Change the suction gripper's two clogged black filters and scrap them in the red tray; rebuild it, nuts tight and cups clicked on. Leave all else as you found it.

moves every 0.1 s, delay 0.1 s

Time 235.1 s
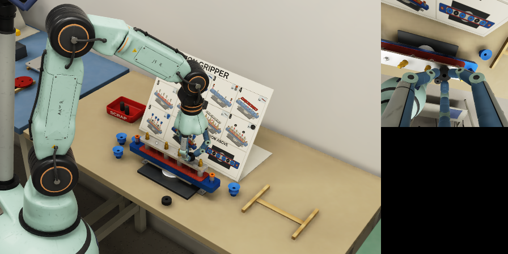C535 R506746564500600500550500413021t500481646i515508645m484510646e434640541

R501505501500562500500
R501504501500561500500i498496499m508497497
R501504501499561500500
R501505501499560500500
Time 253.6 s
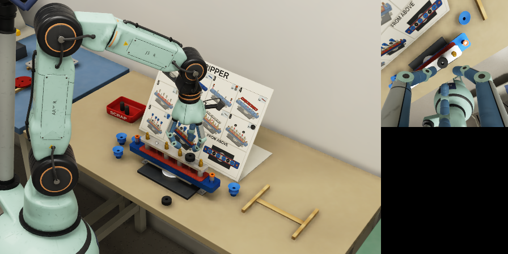C535 R504735562500600500483500401038t500474646i524514646m477514647e428638539

R494501493500446500500
R494505492500446500500
R494506492500446500500
R494507493501447500500
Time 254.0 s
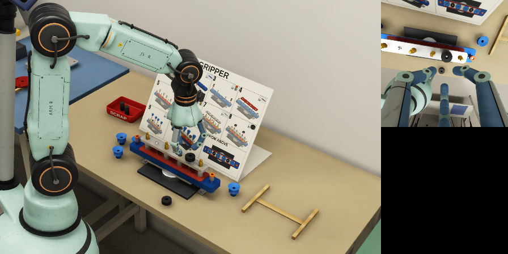C535 R500737558500600500568500427038t500474646i524514646m477513646e424638538

R494509493501446500500
R494510493500446500500
R495511493500446500500
R494512492500446500500
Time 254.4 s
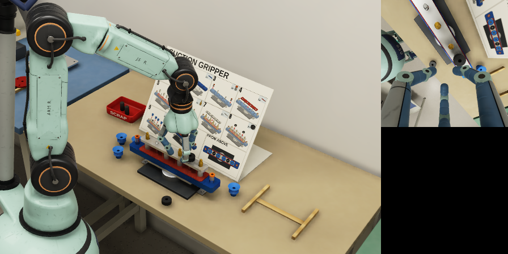C535 R498740556500600500599500489038t500474646i524514646m477513646e423638538

R494513492500446500500
R494514493500446500500
R494515493500446500500
R494515493500446500500
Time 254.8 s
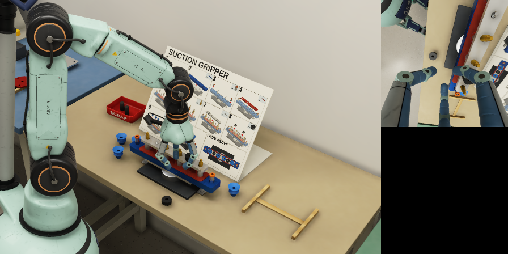C535 R496746553500600500576500565038t500474646i524514646m477513646e423638538

R494516493500446500500
R494517493501447500500
R494518493501446500500
R494518493500446499500
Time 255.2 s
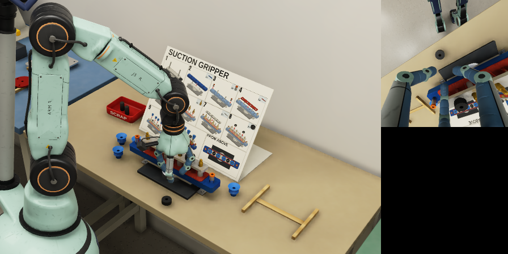C535 R493753549500600501506499600038t500474646i524514646m477513646e425638539

R494519493500446499500
R494521493500447500500
R494523493500449500500
R495522494500459500500
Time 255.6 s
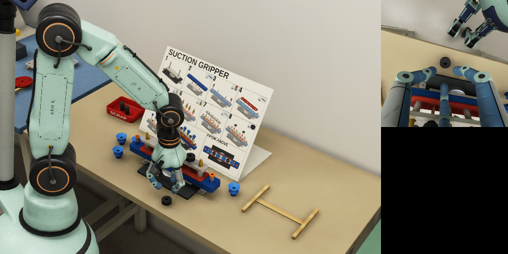C535 R490762546500600500432500573038t500474646i524514646m477513646e428638539

R496519496500472500500
R498511498500487499500
R500503499500496499500
hold
